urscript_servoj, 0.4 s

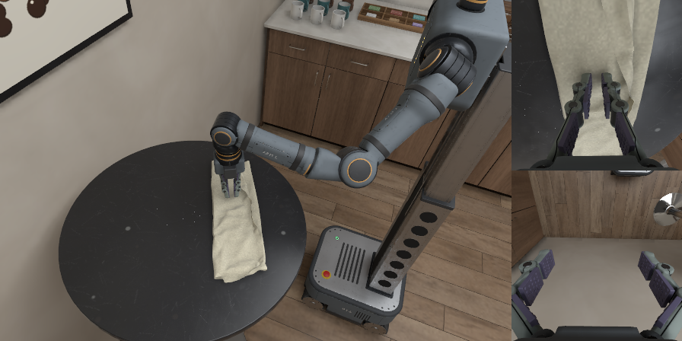R joints 3 143 112 142 -75 14, 402 -337 1417, 0 0 -100, 0 100 0, 106. L joints 27 40 75 37 -108 109, 501 475 1107, -5 -2 -100, -87 -49 6, 13. Torso joints 942. Camera 223 1088 1908, 22 -65 -73, -93 -38 5
servoj([0.0601, 2.5027, 1.9625, 2.4784, -1.3171, 0.2371]) # right
rq_move(0) # right
servoj([0.4725, 0.6990, 1.3089, 0.6514, -1.8880, 1.9098]) # left
rq_move(223) # left
set_torso([0.942])

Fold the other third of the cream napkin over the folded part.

servoj([0.0562, 2.5082, 1.9603, 2.4832, -1.3144, 0.2344]) # right
servoj([0.4123, 0.7166, 1.3621, 0.6870, -1.8604, 1.9420]) # left
rq_move(161) # left
